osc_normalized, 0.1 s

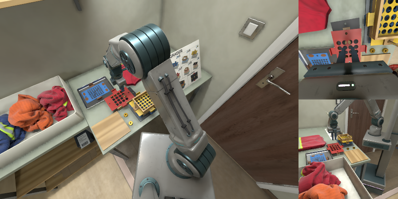R 434 386 117, 0 -1 -100, -73 -68 0, 17. Base. Head 6 57. Camera -7 157 702, 54 5 -84, 10 -100 0

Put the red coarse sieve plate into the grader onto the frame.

[0.046, 0.105, -0.026, -0.003, -0.004, -0.001, 0.69, 0.000, 0.000, 0.000, 0.000, 0.000]
